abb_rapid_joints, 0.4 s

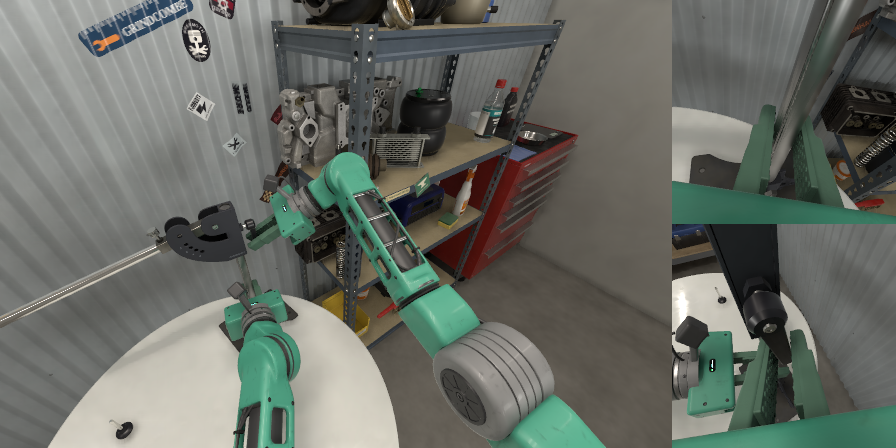R joints 14 35 54 22 91 -110 137, 697 -207 245, 40 75 -53, 92 -35 20, 14. L joints -36 25 35 37 131 33 34, 713 -187 117, 92 -28 -26, -29 -96 0, 17. Torso joints 303. Base. Camera 264 -58 624, 58 -53 -61, -67 -74 0
T_ROB_R: MoveAbsJ [14.1,35.1,54.1,22.0,90.7,-109.6,136.9], vmax, fine, tool0;
T_ROB_R: g_MoveTo 13.9;
T_ROB_L: MoveAbsJ [-35.9,24.9,35.1,36.6,130.6,33.1,34.1], vmax, fine, tool0;
T_ROB_L: g_MoveTo 17.5;
Set_torso [302.9];
Set_base [0.0,0.0,0.0];

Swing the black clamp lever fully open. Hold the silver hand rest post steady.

T_ROB_R: MoveAbsJ [14.2,26.0,54.3,33.6,86.4,-95.3,116.0], vmax, fine, tool0;
T_ROB_R: g_MoveTo 0.3;
T_ROB_L: MoveAbsJ [-35.8,24.4,35.4,36.8,130.9,33.2,33.7], vmax, fine, tool0;
T_ROB_L: g_MoveTo 0.0;
Set_base [0.1,0.0,0.0];
